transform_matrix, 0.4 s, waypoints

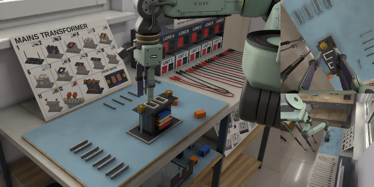R 571 -109 152, 0 1 -100, 82 -57 -1, 32. Base. Camera 171 516 512, 50 -74 -44, -83 -56 0
matrix: 0.569 0.822 -0.001 0.571 0.822 -0.569 0.009 -0.109 0.006 -0.006 -1.000 0.152; gripper: 0.032
base: 0.000 0.000 0.000

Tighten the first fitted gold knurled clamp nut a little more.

matrix: 0.022 1.000 -0.005 0.567 1.000 -0.022 -0.003 -0.144 -0.003 -0.004 -1.000 0.156; gripper: 0.033
